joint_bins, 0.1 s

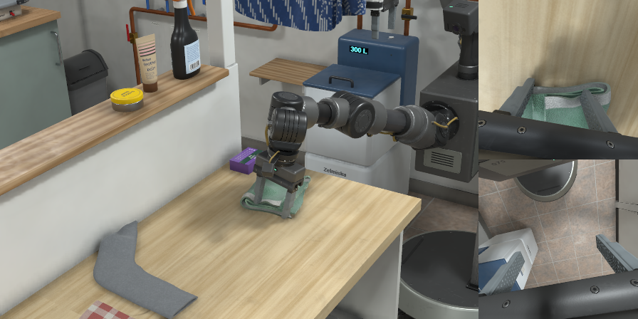R joints 159 -6 -121 67 66 107 -57, 312 50 207, 0 0 -100, 0 100 0, 110. L joints 157 58 123 19 -54 93 -40, 202 891 23, 17 10 -98, 98 -7 17, 70. Torso joints 369. Camera -605 2133 879, 52 -73 -44, -82 -57 -4

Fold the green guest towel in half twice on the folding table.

128 128 128 128 128 128 128 255 129 128 128 128 126 128 126 152 128
